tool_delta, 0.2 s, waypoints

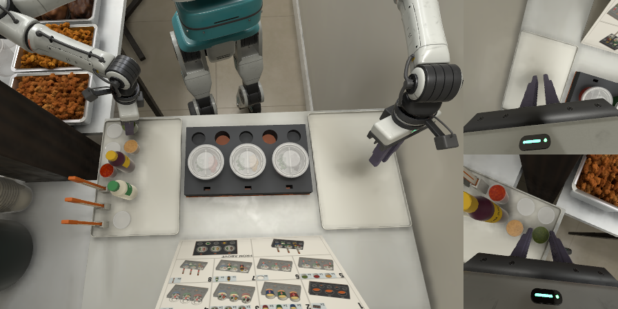R -348 759 338, -33 94 -10, -28 0 96, 45. L 366 640 185, 11 97 -23, -90 0 -44, 16. Camera 807, -2 96 30, 100 2 0

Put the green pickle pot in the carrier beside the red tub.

R513500464500500500497 L500500500
